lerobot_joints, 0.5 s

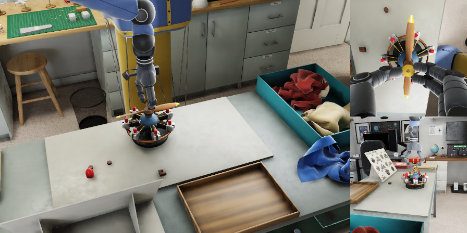R joints 114 40 -121 115 -69 11 -17, 693 -221 177, -2 0 -100, -100 2 2, 20, tips 0 -24 159, 15 18 160, -15 18 160. Torso joints 730. Base. Camera 1807 -509 1014, -74 26 -62, 35 94 -1
{"j1.pos": 114.2, "j2.pos": 39.6, "j3.pos": -121.3, "j4.pos": 114.8, "j5.pos": -68.9, "j6.pos": 11.0, "j7.pos": -17.0, "grip.pos": 13, "thumb_x.pos": 0.0, "thumb_y.pos": -24.4, "thumb_z.pos": 158.9, "index_x.pos": 15.2, "index_y.pos": 18.5, "index_z.pos": 160.3, "middle_x.pos": -15.2, "middle_y.pos": 18.4, "middle_z.pos": 160.3, "t1.pos": 729.6, "forward.pos": 0.0, "left.pos": 0.0, "turn_left.pos": 0.0}

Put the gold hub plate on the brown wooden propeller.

{"j1.pos": 113.7, "j2.pos": 39.6, "j3.pos": -121.4, "j4.pos": 114.7, "j5.pos": -68.8, "j6.pos": 10.6, "j7.pos": -17.0, "grip.pos": 4, "thumb_x.pos": 0.0, "thumb_y.pos": -18.5, "thumb_z.pos": 156.0, "index_x.pos": 15.2, "index_y.pos": 13.8, "index_z.pos": 158.3, "middle_x.pos": -15.2, "middle_y.pos": 14.8, "middle_z.pos": 158.1, "t1.pos": 729.6, "forward.pos": 0.0, "left.pos": 0.0, "turn_left.pos": 0.0}
